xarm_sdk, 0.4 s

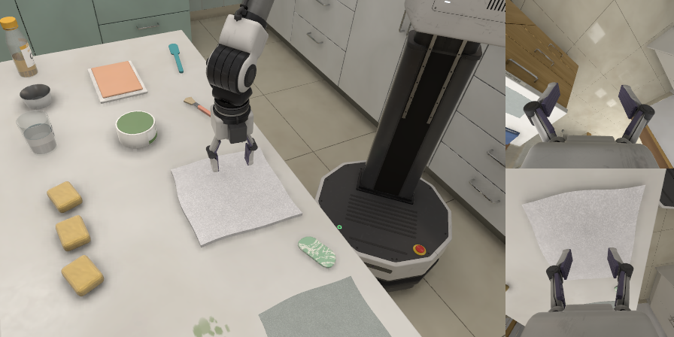R 638 -434 937, -2 0 -100, -59 81 1, 61. L 681 247 1054, 0 0 -100, 0 100 0, 96. Camera 1205 -227 1518, -68 -19 -71, -32 95 4
right.set_servo_cartesian([638.3, -434.2, 936.7, 179.3, -0.7, -143.8])
right.set_gripper_position(540)
left.set_servo_cartesian([680.7, 247.2, 1053.9, 180.0, 0.0, 179.9])
left.set_gripper_position(850)

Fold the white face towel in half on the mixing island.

right.set_servo_cartesian([655.1, -435.0, 899.6, 180.2, 0.0, -139.4])
left.set_servo_cartesian([680.3, 247.0, 1054.2, 180.1, 0.0, 179.9])
